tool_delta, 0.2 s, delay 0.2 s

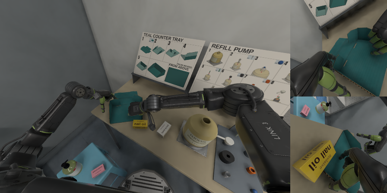R -51 517 367, 6 85 52, -99 11 -6, 52, tips 15 1 124, 15 92 125, 7 43 74, -10 40 66, -21 39 59. L -229 480 407, 12 99 -6, -44 0 -90, 73, tips 15 12 123, 15 -109 122, 6 -44 75, -10 -40 67, -22 -39 60. Base. Head 8 45. Camera 1339, 0 71 71, 100 0 0

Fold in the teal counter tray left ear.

R507499510504501498503t500500500i505507499m500500500r500500500l500500500 L516528504501494500499t500500500i501501501m500500500r500500500l500500500 B500500500 E499500
